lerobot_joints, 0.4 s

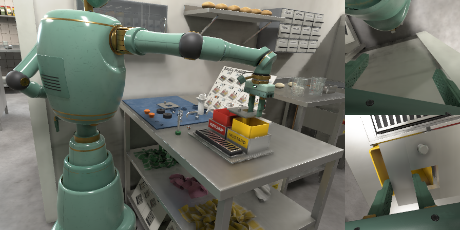R joints 93 102 -96 63 125 -99 21, 219 -756 1002, 0 0 -100, 50 86 0, 35. L joints -50 -6 7 125 25 -81 45, 70 262 711, 1 2 -100, -53 85 1, 110. Torso joints 368. Base. Camera -723 -926 1271, 82 48 -32, 52 -85 5
{"right_j1.pos": 93.0, "right_j2.pos": 102.2, "right_j3.pos": -96.3, "right_j4.pos": 63.3, "right_j5.pos": 124.8, "right_j6.pos": -99.2, "right_j7.pos": 21.5, "right_grip.pos": 31, "left_j1.pos": -50.3, "left_j2.pos": -5.9, "left_j3.pos": 7.2, "left_j4.pos": 124.9, "left_j5.pos": 25.0, "left_j6.pos": -80.6, "left_j7.pos": 45.2, "left_grip.pos": 100, "t1.pos": 368.2, "forward.pos": 0.0, "left.pos": 0.0, "turn_left.pos": 0.0}

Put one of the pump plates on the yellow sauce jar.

{"right_j1.pos": 94.3, "right_j2.pos": 102.1, "right_j3.pos": -97.5, "right_j4.pos": 62.1, "right_j5.pos": 124.2, "right_j6.pos": -98.5, "right_j7.pos": 20.1, "right_grip.pos": 22, "left_j1.pos": -50.3, "left_j2.pos": -5.9, "left_j3.pos": 7.2, "left_j4.pos": 124.8, "left_j5.pos": 24.9, "left_j6.pos": -80.6, "left_j7.pos": 45.1, "left_grip.pos": 100, "t1.pos": 368.4, "forward.pos": 0.0, "left.pos": 0.0, "turn_left.pos": 0.0}
